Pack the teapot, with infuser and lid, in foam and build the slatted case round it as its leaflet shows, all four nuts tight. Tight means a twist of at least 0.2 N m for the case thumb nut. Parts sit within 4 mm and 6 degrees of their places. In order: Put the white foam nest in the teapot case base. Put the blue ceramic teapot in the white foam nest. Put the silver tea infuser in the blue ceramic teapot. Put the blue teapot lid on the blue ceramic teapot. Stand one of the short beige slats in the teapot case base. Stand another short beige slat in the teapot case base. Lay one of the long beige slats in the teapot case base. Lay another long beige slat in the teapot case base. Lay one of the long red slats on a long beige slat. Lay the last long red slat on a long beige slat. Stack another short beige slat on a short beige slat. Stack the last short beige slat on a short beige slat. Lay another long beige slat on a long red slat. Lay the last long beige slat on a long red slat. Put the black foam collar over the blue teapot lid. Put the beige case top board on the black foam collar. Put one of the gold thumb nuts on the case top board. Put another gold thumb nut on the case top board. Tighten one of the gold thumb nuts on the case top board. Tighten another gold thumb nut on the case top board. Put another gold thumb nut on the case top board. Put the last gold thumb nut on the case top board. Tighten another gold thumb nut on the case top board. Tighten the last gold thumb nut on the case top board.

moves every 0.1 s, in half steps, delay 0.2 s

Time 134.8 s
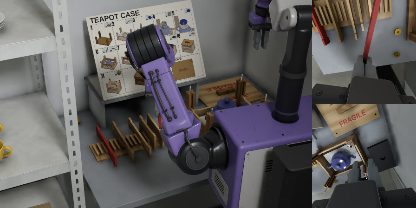C533 R603711675499600500598501520018e643659602 L512735606500600500600500497006e501639534

L563440586502552499500
L561454587500552500500
L560466585500552500500
L563482586500552500500
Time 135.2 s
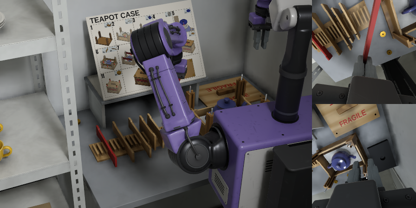C533 R603711675499600500598501520018e643659602 L521724619500600500595500469006e504642543

L566492586502552499500
L566498586502552499500
L566502586502552499500
L565504585502552499500
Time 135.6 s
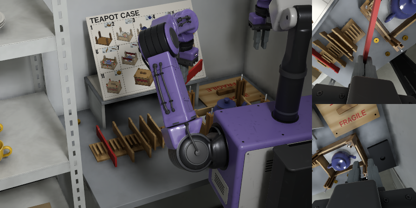C533 R603711675499600500598501520018e643659602 L531721632500600499583500444006e510649555

L565504585502552499500
L565506585502550499500
L562514584503550501500
L558544577503546501500
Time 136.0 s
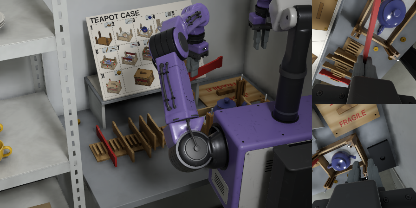C533 R603711675499600500598501520018e643659602 L541721645500600499564499423006e518660567

L547574567503538501500
L530590545503526501500
L516588525
L505562511
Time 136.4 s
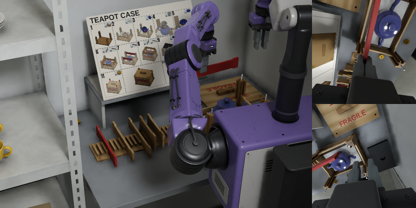C533 R603711675499600500598501520018e643659602 L550728657500600499544499410006e529676576

L501534502500502500500
L500512500
hold
hold
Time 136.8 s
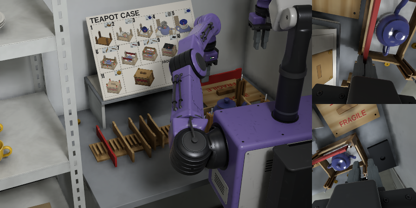C533 R603711675499600500598501520018e643659602 L551737659500600500540500408006e529679578

hold
L497502499502500496500
L499506498505498492500
L499510498
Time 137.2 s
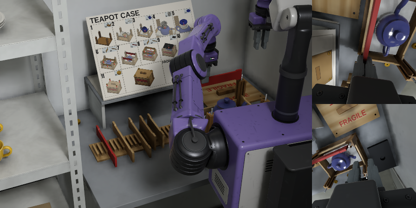C533 R603711675499600500598501520018e643659602 L551738659500600500540500408006e529680578

L499514498503500493500
L499514498502500496500
L497512499502500496500
L496510498
